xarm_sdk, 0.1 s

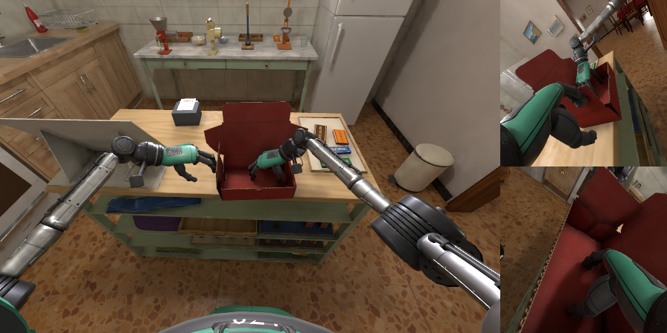R 550 -37 836, 0 1 -100, 15 99 1, 79, tips 16 -1 124, 23 95 126, 6 93 124, -10 41 65, -21 39 59. L 487 167 934, 15 -36 -92, -35 85 -38, 54, tips 15 -12 124, 24 -82 126, 6 -82 126, -10 -40 66, -21 -40 59. Base. Head 2 45. Camera 96 3 1395, 68 3 -73, 4 -100 0
right.set_servo_cartesian([550.4, -37.3, 836.2, 179.7, 0.1, 171.2])
right.set_gripper_position(704)
right.move_thumb(15.7, -0.7, 124.1)
right.move_index(22.8, 94.7, 125.7)
right.move_middle(5.6, 92.8, 124.2)
right.move_ring(-9.7, 40.7, 65.0)
right.move_little(-21.2, 38.9, 58.7)
left.set_servo_cartesian([486.6, 167.0, 934.1, -157.4, 0.0, -157.8])
left.set_gripper_position(482)
left.move_thumb(14.9, -12.1, 124.3)
left.move_index(23.6, -81.6, 125.8)
left.move_middle(6.4, -81.5, 125.7)
left.move_ring(-9.7, -40.4, 65.8)
left.move_little(-21.4, -39.6, 59.1)
base.move(0.0, 0.0, 0.0)
head.move(2.2, 44.9)

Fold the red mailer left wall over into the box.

right.set_servo_cartesian([546.3, -41.0, 820.0, 181.0, -0.6, 171.7])
right.set_gripper_position(685)
right.move_thumb(15.4, 1.3, 124.8)
right.move_index(23.8, 93.0, 126.1)
right.move_middle(6.4, 93.4, 125.0)
right.move_little(-21.0, 38.9, 58.8)
left.set_servo_cartesian([499.1, 140.4, 939.4, -161.2, -0.2, -159.8])
left.set_gripper_position(489)
left.move_thumb(15.0, -12.0, 123.7)
left.move_index(23.6, -82.1, 125.8)
left.move_middle(6.3, -81.8, 125.9)
left.move_ring(-9.8, -41.2, 65.5)
left.move_little(-21.1, -39.6, 59.2)
head.move(2.0, 44.9)
